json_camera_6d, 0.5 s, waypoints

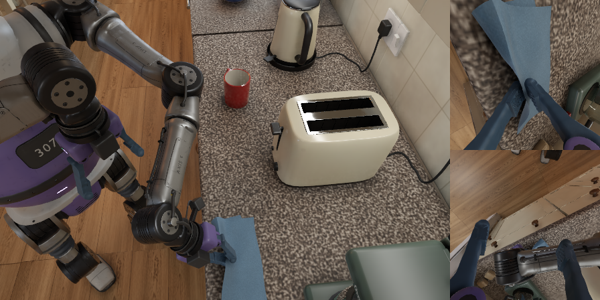R -203 35 549, 1 59 81, 64 -63 45, 100. L 5 238 680, 61 50 62, 78 -54 -33, 2. Camera 713, -1 -59 -81
{"right": {"position": [-0.203, 0.035, 0.549], "rotation": [-0.771, -0.507, 0.385, 0.637, -0.628, 0.448], "gripper": 0.100}, "left": {"position": [0.005, 0.238, 0.680], "rotation": [-0.167, -0.680, 0.714, 0.776, -0.537, -0.330], "gripper": 0.002}}

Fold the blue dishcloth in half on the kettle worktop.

{"right": {"position": [-0.203, 0.035, 0.549], "rotation": [-0.771, -0.507, 0.385, 0.636, -0.628, 0.448], "gripper": 0.100}, "left": {"position": [0.005, 0.238, 0.680], "rotation": [-0.167, -0.680, 0.714, 0.777, -0.537, -0.330], "gripper": 0.004}}
